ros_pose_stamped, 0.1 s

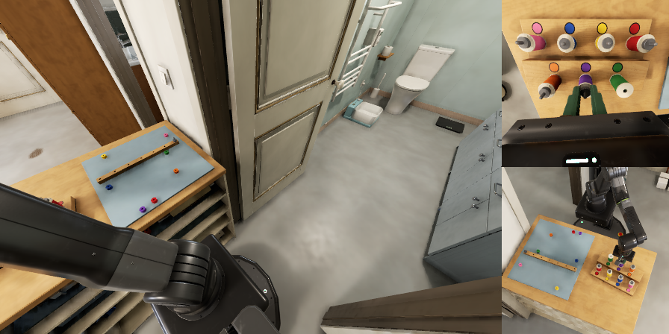R 512 331 121, 0 0 -100, -5 -100 0, 17. Base. Head -45 48. Camera -114 -54 576, 47 -47 -74, -71 -71 0
pose: {position: {x: 0.5121, y: 0.3305, z: 0.1207}, orientation: {x: 1.000, y: -0.024, z: 0.000, w: 0.000}}
gripper: {position: 0.0167}
base: {forward: 0.0000, left: 0.0000, turn_left: 0.000}
head: {pan: -0.787, tilt: 0.839}

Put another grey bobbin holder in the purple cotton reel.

pose: {position: {x: 0.5121, y: 0.3306, z: 0.1189}, orientation: {x: 1.000, y: -0.024, z: 0.000, w: 0.001}}
gripper: {position: 0.0337}
